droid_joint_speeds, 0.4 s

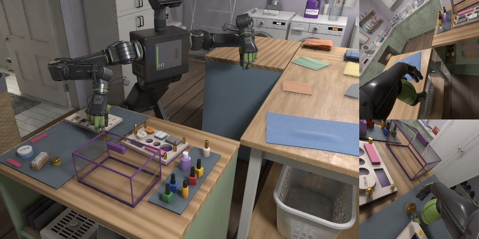R joints 119 107 -113 130 54 -83 63, 342 -482 65, 0 0 -100, 77 -64 0, 43, tips 15 18 125, 23 76 125, 6 76 125, -10 40 66, -21 39 60. L joints 77 69 -42 125 88 -89 29, 399 249 204, 1 0 -100, -91 42 -1, 32, tips 15 -23 124, 24 -70 125, 7 -70 125, -10 -41 66, -21 -39 60. Torso joints 358. Base. Camera 1352 -825 698, -70 50 -50, 58 82 1

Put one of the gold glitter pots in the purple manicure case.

[-0.02, 0.01, -0.02, 0.01, -0.02, 0.04, 0.00, 0.56, 0.000, 0.000, 0.000, 0.000, 0.000, 0.000, 0.000, 0.000, 0.000, 0.000, 0.000, 0.000, 0.000, 0.000, 0.000, 0.00, 0.00, 0.00, 0.00, 0.00, 0.00, 0.00, 0.66, 0.000, 0.000, 0.000, 0.000, 0.000, 0.000, 0.000, 0.000, 0.000, 0.000, 0.000, 0.000, 0.000, 0.000, 0.000, 0.000, 0.000, 0.000, 0.000]
